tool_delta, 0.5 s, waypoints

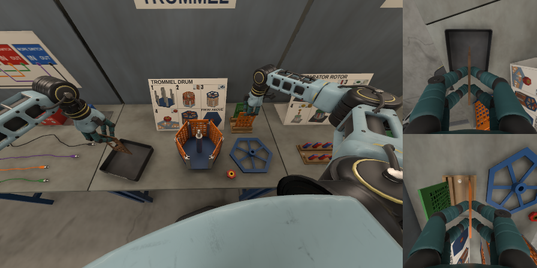R 253 535 491, 0 100 -1, 2 -1 -100, 0, tips 19 -6 130, 19 7 131, -19 7 130, -19 -6 130. L -380 453 290, 0 100 0, 26 0 97, 0, tips 19 6 131, 19 -8 130, -19 -8 130, -19 6 130. Base. Camera 694, 0 83 55, 100 0 0

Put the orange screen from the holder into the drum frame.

R500500486500500500500t500520488i500469479m500469479r500531479 L500500500t500486493i500525485m500522487r500479488 B500500500
